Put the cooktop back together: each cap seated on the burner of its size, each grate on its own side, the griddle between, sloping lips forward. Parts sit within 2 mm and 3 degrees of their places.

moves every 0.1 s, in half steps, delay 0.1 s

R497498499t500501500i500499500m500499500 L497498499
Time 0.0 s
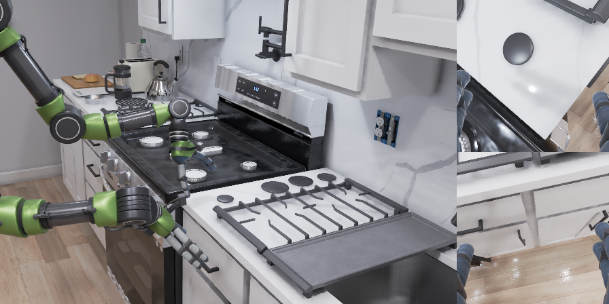C520 R480664531563573526537501407126t500425646i512574647m488574647e365626498 L481664636548588505451531418126t500575645i512426647m488426647e381614620

R502494495499500498500t500509500i500495500m500495500 L486490509497494499500
R510488486500502496500t500505500 L471476526493482498500
R518480474501504491500t500504500i500496500m500496500 L450458549488468496500
R525472465501506487500t500504500i500496500m500496500 L431444567481456494500
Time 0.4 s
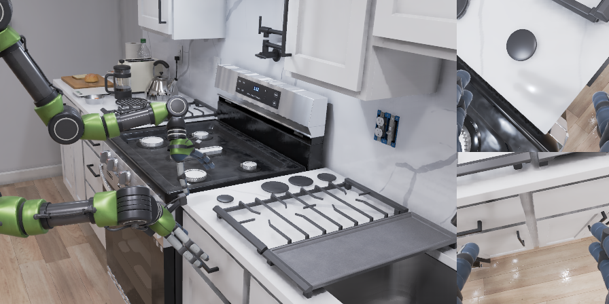C520 R481663530564573525536501407120t500431646i512569647m488569647e365626498 L478662638548588505456529415126t500575645i512426647m488426647e379615620

R531466458501506485500t500504500i500496500m500496500 L419432580478448493500
R535462452500506483500t500502500i500499500m500499500 L412428584476442492500
R540458447499508481500t500510502i500492502m500492502 L411426587476442492500
R541458444501508480500t500503500i500498500m500498500 L411426587476440492500
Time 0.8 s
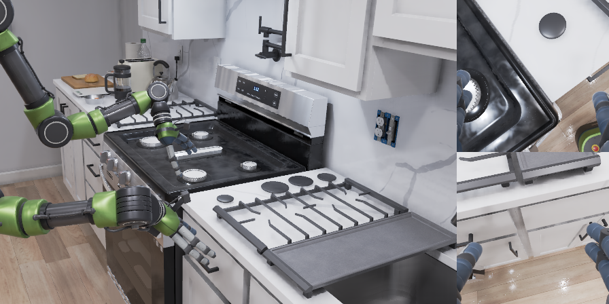C520 R487658524570567524533498406113t500435646i512565647m488565647e367625497 L466651651549587509483519403126t500575645i512426647m488426647e370619622

R543458443501508480500t500509501i500493501m500493501 L411426587476440492500
R543458443501508480500t500498499i500502499m500502499 L411426587476440494500
R543456443501508480500t500495499i500503499m500503499 L411426587476442494500
R543456443501508480500 L411424587476442494500
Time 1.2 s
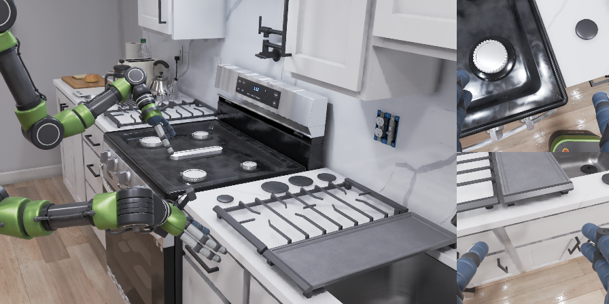C520 R494651515578559521529496404103t500441647i512561648m488561648e369625496 L452640665549586513516506402126t500575645i512426647m488426647e361621623

R543456443501508480500 L411424587476440492500
R543456445501508480500 L409424588476440492500
R543456443501510480500 L409426588478440491500
R543458443501510480500 L411424587478440493500
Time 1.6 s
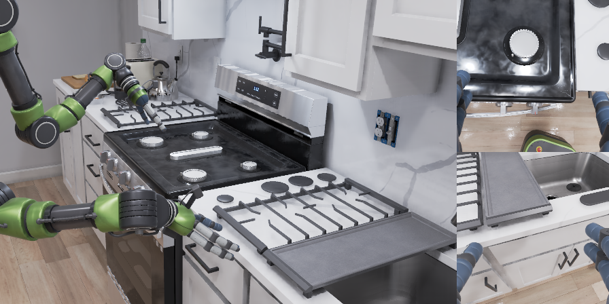C520 R501644506585550518524493403111t500436646i512564647m488564647e373625495 L438628680547586517547492412126t500575645i512426647m488426647e356622626

R543458443501510480500 L411424587476440494500
R543458443501508480500 L411424587476440494500
R543456443499508481500 L412424589476442492500
R543456443499508481500 L412426589478442491500
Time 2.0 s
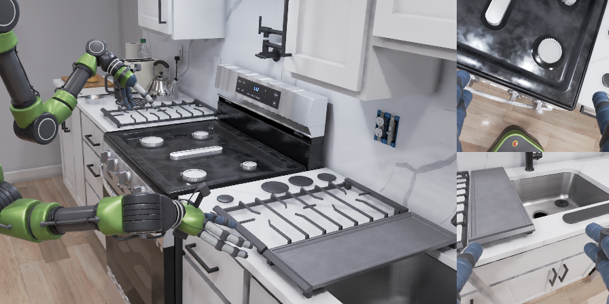C520 R509637497590541514519492402111t500436646i512564647m488564647e378624493 L424616694544587521573479434126t500575645i512426647m488426647e353621631

R540460448499508481500 L411426587478442491500
R535464452500506483500 L412426584478442493500
R528472462501506487500 L421434575479448495500
R522476468502506489500 L435446561483456496500
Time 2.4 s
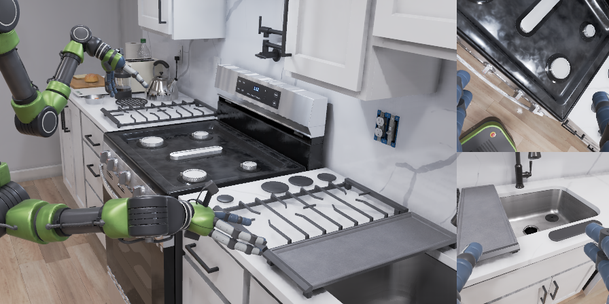C520 R515631489594532510514490402111t500436646i512564647m488564647e383623491 L410604709541588523588469464126t500575645i512426647m488426647e351618640

R514484480 L456462542488470496500
R506490487500502496500
L488490509
hold
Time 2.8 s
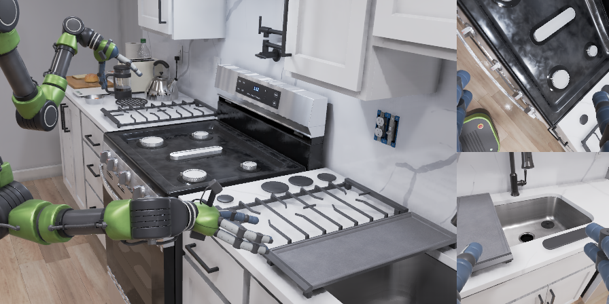C520 R518628486596528509512490401111t500436646i512564647m488564647e385622490 L404599716539589523592465481126t500575645i512426647m488426647e349616647

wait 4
R497498497 L497498497
hold
L497496497
hold
hold
hold
